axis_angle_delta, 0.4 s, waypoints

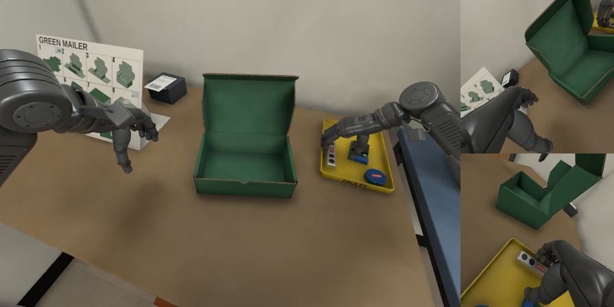R 593 -331 813, 2 2 -100, 33 95 3, 59, tips 15 9 124, 21 84 125, 4 81 123, -12 85 122, -28 87 109. L 472 197 943, 0 0 -100, -97 26 0, 83, tips 15 2 124, 21 -96 125, 4 -96 125, -12 -97 121, -28 -97 106. Base. Head 0 37. Camera 161 1 1262, 69 0 -73, 0 -100 0

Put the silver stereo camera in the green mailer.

right position: -0.2 -0.1 -0.9; rotation: -0.68 0.73 -0.04 1.6; gripper: 5.5; thumb: 0.0 0.6 0.0; index: 0.0 -0.6 0.0; middle: -0.1 -0.3 0.4; ring: 0.0 -0.5 0.0; little: 0.0 -0.5 0.0
left position: 0.2 -0.1 0.0; rotation: -0.88 0.45 -0.12 0.4; gripper: 8.3; thumb: 0.0 0.0 0.0; index: 0.0 0.1 0.0; middle: 0.0 0.0 0.0; ring: 0.0 0.0 0.0; little: 0.0 -0.2 -0.1
base: 0.0 0.0 0.0
